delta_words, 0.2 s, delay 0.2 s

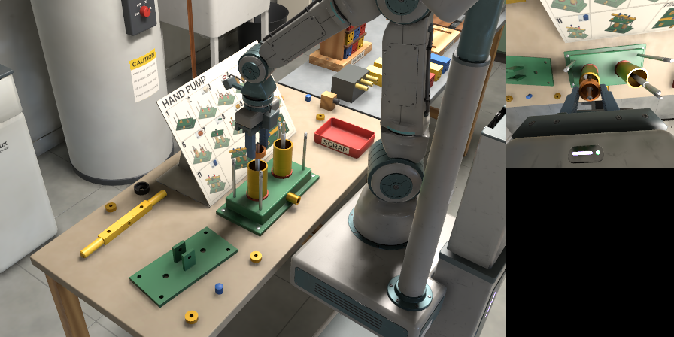R 10 778 1078, -1 100 0, 60 0 80, 39. Base. Camera 965, 0 61 79, 100 0 0

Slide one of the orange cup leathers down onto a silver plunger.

R down 9 tipaway 0 close 2
